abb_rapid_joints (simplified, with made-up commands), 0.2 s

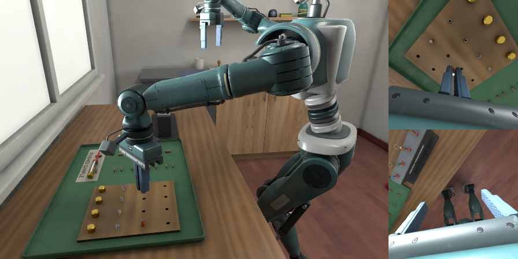R joints 103 10 -68 85 -78 115 -100, 416 -3 331, 0 0 -100, 0 -100 0, 110. L joints 78 111 -94 92 -86 75 -124, 227 641 68, 0 0 -100, 97 -26 0, 6. Torso joints 377. Base. Camera -187 1048 442, 51 -77 -38, -84 -55 0
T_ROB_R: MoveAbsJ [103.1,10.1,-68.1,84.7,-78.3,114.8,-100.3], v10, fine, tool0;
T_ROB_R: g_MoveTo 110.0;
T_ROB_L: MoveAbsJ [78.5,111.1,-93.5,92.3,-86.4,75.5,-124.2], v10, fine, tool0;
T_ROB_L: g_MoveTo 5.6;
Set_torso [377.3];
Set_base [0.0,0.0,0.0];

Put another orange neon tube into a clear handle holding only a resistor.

T_ROB_R: MoveAbsJ [103.1,10.1,-68.0,84.6,-78.2,114.9,-100.4], v10, fine, tool0;
T_ROB_L: MoveAbsJ [80.5,109.7,-90.7,98.8,-88.2,80.1,-116.0], v300, fine, tool0;
T_ROB_L: g_MoveTo 0.0;
